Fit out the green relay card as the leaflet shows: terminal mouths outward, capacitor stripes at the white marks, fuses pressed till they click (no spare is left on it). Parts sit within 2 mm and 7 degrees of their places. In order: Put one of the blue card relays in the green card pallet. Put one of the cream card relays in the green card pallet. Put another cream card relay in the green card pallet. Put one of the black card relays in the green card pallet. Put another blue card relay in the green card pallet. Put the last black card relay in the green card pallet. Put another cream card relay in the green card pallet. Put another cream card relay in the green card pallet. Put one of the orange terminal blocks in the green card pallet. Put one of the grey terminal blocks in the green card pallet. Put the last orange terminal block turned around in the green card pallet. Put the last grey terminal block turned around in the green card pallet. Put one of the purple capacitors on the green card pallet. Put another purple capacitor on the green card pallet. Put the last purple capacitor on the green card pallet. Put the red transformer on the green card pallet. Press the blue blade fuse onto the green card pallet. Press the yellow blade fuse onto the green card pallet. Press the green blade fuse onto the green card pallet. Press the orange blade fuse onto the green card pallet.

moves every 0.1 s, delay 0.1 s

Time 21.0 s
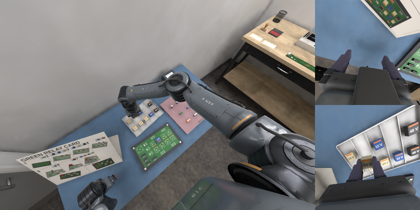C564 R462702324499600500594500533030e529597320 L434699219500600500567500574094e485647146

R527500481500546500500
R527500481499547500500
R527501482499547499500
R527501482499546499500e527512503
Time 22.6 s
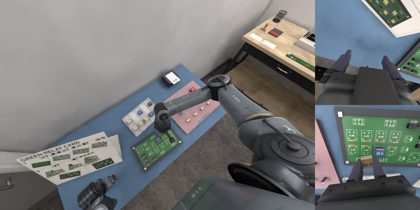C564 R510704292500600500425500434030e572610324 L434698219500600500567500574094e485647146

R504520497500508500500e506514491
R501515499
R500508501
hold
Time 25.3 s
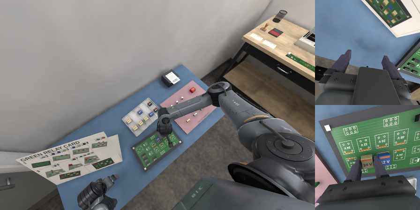C564 R511712291500600500418500443038e573615321 L434698219500600500567500574094e485647146

R490473510500498500500
R476480524500497500500
R464492536500496500508
R458498541500494500500e467491504
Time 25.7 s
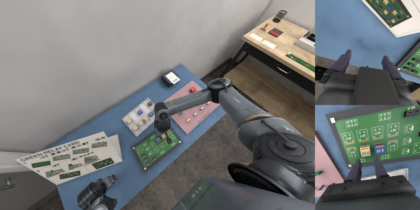C564 R504703299500600500420500440038e567611324 L434698219500600500567500574094e485647146

R458500543500494500500e464490503
R459501542500495500500
R462502538501495500500
R471510529501496500500
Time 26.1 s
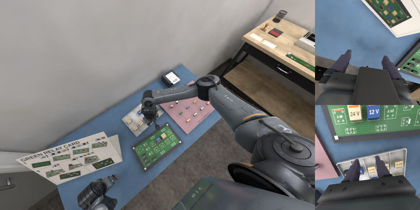C564 R485704318501600499426500433046e550607324 L434698220500600500567500574094e485647146

R481517519500497501500
R491518510
R498514504501500500500
R500508500
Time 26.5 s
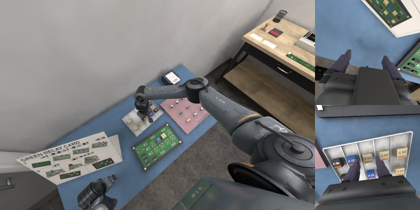C564 R478710325500600500428500431046e543609321 L434698219500600500567500574094e485647146

hold
hold
hold
hold
hold
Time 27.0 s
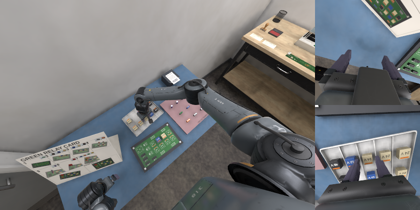C564 R478711325500600500428500431046e543610320 L434698219500600500567500574094e485647146

hold
R500502500
R500505500
R499509500
R499511500
R499509500
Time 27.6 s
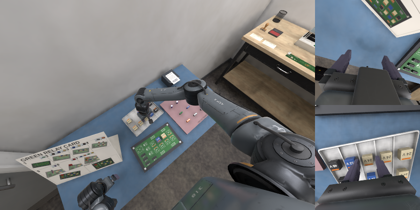C564 R477714325500600500428500431046e542611319 L434698219500600500567500574094e485647146

R500506500500499500500
R500503500
R500501500
hold
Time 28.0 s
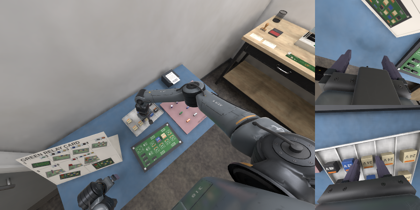C564 R477716325500600500429500430046e542612318 L434698219500600500567500574094e485647146

R500500500500500500475
hold
hold
hold
hold
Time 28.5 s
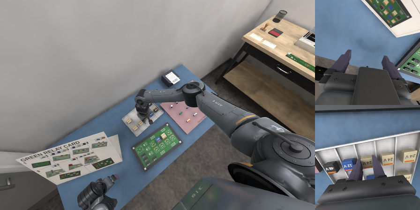C564 R477716325500600500428500430030e542612318 L434698219500600500567500574094e485647146

hold
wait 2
R500494500
R500486500
R501474499500497500500e507486510
